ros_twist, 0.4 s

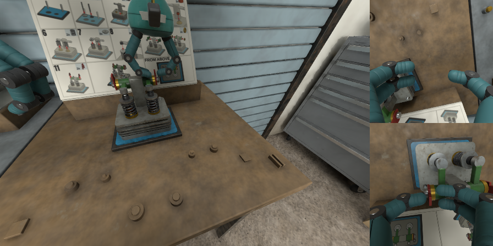R 518 -43 139, -3 12 -99, -1 99 12, 15, tips 0 -16 129, 12 15 130, -12 17 131. L 408 172 152, 0 1 -100, 33 94 0, 47, tips 0 33 130, 12 -31 130, -12 -31 130. Base. Head -17 40. Camera 190 -25 251, 73 -23 -64, -29 -96 0

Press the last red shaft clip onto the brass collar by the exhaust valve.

right_twist: {linear: {x: 0.001, y: -0.003, z: 0.002}, angular: {x: -0.05, y: -0.04, z: 0.01}}
right_gripper: {position: 0.001}
right_thumb: {thumb_x: 0.000, thumb_y: 0.015, thumb_z: 0.000}
right_index: {index_x: 0.000, index_y: -0.020, index_z: 0.000}
right_middle: {middle_x: 0.000, middle_y: -0.020, middle_z: -0.002}
left_twist: {linear: {x: 0.000, y: 0.000, z: 0.000}, angular: {x: 0.00, y: 0.00, z: 0.00}}
left_gripper: {position: 0.047}
left_thumb: {thumb_x: 0.000, thumb_y: 0.000, thumb_z: 0.000}
left_index: {index_x: 0.000, index_y: 0.000, index_z: 0.000}
left_middle: {middle_x: 0.000, middle_y: 0.000, middle_z: 0.000}
cmd_vel: {linear: {x: 0.000, y: 0.000}, angular: {z: 0.000}}
head: {pan: 0.00, tilt: 0.00}
